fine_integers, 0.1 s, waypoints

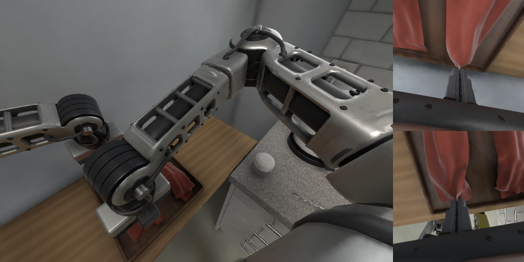R 254 39 81, 9 9 -99, 40 -92 -5, 2. L 458 126 81, 30 18 -94, -40 91 5, 2. Base. Head -22 45. Camera 115 -31 449, 66 -27 -71, -37 -93 0
25413,3874,8123,-30046,-6224,-1657,167,45792,12642,8113,-5630,27460,1694,182,0,0,0,-3844,7847

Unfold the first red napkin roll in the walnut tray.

24901,5285,8777,-30013,-6182,-1661,3,45150,13810,8669,-5632,27463,1711,243,47,0,0,-3832,7847
